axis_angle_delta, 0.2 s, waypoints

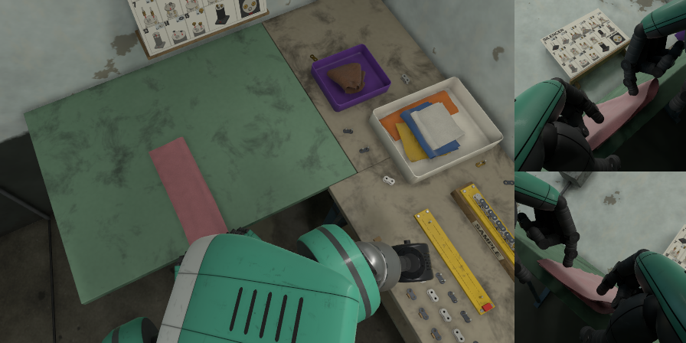R 282 -47 820, 64 40 -66, 56 35 75, 26, tips 15 19 124, 15 75 125, 6 44 74, -10 40 66, -22 39 60. L 282 41 820, 64 -40 -66, -56 35 -75, 26, tips 15 -19 124, 15 -75 126, 6 -44 74, -10 -40 66, -21 -39 60. Base. Camera -14 -11 2042, 35 -17 -92, -44 -90 0

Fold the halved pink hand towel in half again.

right position: 1.2 0.3 -0.1; rotation: 0.32 -0.95 0.00 1.4; gripper: 2.5; thumb: 0.0 0.0 0.0; index: 0.0 0.0 0.0; middle: 0.0 0.0 0.0; ring: 0.0 0.0 0.0; little: 0.0 0.0 0.0
left position: 1.2 -0.4 -0.1; rotation: -0.44 -0.90 0.00 1.0; gripper: 2.6; thumb: 0.0 -0.1 0.0; index: 0.0 0.0 0.0; middle: 0.0 0.0 -0.1; ring: 0.0 0.0 0.0; little: 0.0 0.0 0.0
base: 0.0 0.0 0.0
